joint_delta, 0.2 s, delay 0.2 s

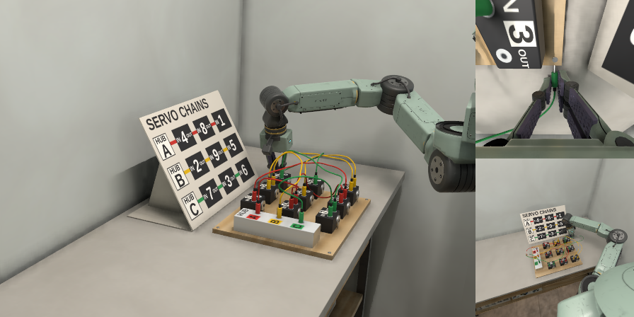R joints 58 109 -92 99 -84 96 -50, 733 -132 29, -1 -28 -96, 100 -1 0, 10. Torso joints 599. Base. Camera 174 1448 604, 38 -87 -30, -91 -41 3

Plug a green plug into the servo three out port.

R518488530492532490481498 B500500500
